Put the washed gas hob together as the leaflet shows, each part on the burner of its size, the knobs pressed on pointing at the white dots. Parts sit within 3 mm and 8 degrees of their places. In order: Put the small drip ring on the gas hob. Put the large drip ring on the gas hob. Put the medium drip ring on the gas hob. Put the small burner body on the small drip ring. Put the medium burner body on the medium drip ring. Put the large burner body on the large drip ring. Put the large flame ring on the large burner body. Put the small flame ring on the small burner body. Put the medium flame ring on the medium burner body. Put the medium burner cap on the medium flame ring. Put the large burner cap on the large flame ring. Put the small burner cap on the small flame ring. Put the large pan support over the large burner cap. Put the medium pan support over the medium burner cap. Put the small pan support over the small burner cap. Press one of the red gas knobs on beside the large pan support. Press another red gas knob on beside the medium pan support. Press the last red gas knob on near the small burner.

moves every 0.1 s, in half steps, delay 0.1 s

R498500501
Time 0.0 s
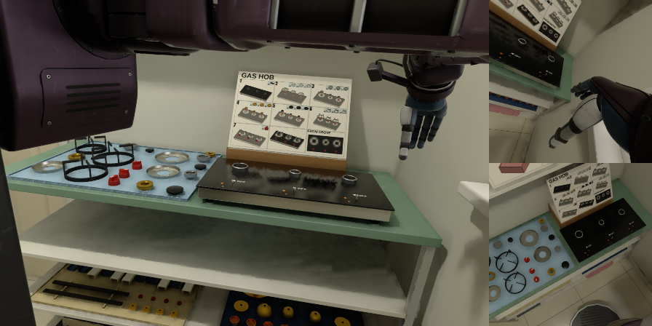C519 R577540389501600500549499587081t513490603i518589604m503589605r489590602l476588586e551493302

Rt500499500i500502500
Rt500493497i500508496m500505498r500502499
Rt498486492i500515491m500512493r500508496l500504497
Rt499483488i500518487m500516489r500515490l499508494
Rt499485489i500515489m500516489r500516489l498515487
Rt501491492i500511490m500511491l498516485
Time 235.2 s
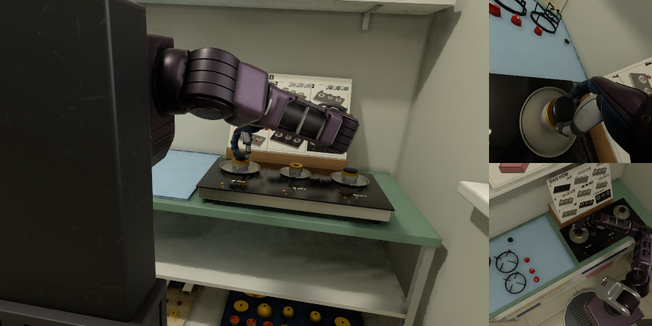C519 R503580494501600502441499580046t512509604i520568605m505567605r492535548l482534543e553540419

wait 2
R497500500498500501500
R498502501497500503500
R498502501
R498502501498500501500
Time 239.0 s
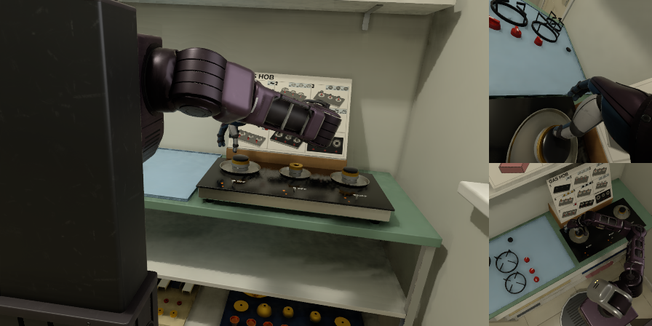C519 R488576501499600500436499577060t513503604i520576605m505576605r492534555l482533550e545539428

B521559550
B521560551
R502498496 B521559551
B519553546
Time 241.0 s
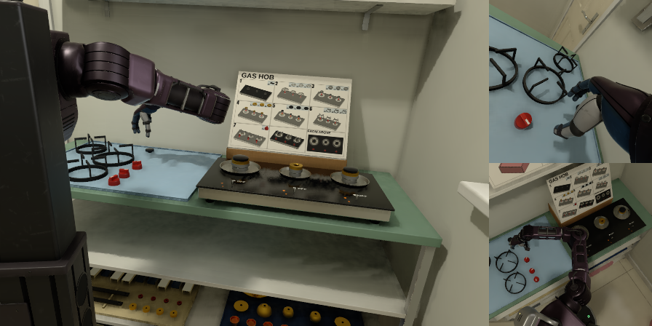C519 R412577531499600500424500565055t513506604i520574605m505574605r492534555l482533550e482539472

R493508558502538499500t499500500i500499500m500499500r500500501
R492510563502540499500t500499500
R495512566502542499500t499500500
R493518568502540499500t500499500i500499500m500499500
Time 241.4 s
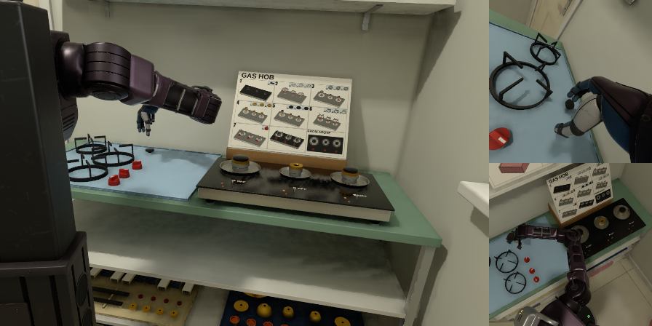C519 R411579542500600500442500582054t513507604i520573605m505573605r492533556l482533550e475541477

R490522567503542500500t500501500i500499500
R489528569502540499500t500506500i500497500m500497500r500500499
R489534566503538497500t500501500
R491546562503534497500t500505500m500497500
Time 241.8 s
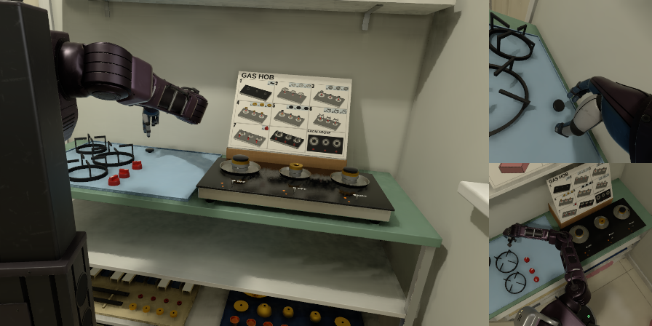C519 R410583556500600500466500594049t513510604i520571605m505571605r492533555l482533550e465543482

R492554553504528499500t500501500m500499500
R492554538502520499500t500499500i500499500
R494550521502512499500t500499500m500499500r500500501
R495540509i500498500
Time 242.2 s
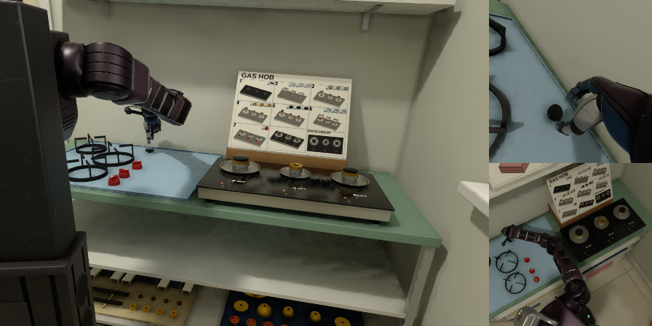C519 R409593566501600500482500598047t513510604i520570605m505570605r492533555l482533550e452545485

R497530503i500499500
hold
hold
hold
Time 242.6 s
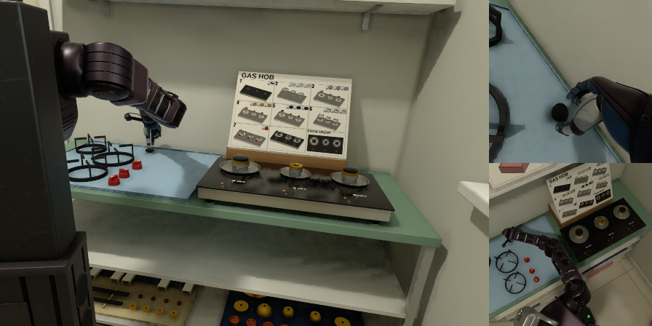C519 R409599567501600501483499599046t513510604i520569605m505569605r492533556l482533550e449547486

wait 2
R500506497
R499512496
R497518497
R497516497
